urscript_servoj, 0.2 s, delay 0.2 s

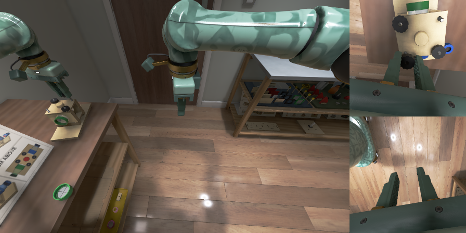R joints 120 11 -95 89 138 -107 15, 513 2 935, 1 0 -100, 99 11 1, 31. L joints 108 57 -86 69 128 -116 44, 602 455 899, 3 0 -100, 13 99 0, 22. Torso joints 190. Base. Head 3 48. Camera 214 4 1220, 67 3 -74, 5 -100 0
servoj([2.1030, 0.1945, -1.6582, 1.5528, 2.4090, -1.8609, 0.2539]) # right
rq_move(182) # right
servoj([1.8858, 0.9960, -1.4994, 1.2106, 2.2294, -2.0268, 0.7628]) # left
rq_move(203) # left
set_torso([0.190])
set_base([0.000, 0.000, 0.0000])
set_head([0.0516, 0.8331])

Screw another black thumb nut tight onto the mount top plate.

servoj([1.8627, 0.9815, -1.4990, 1.2022, 2.2158, -2.0067, 0.7492]) # left
rq_move(255) # left
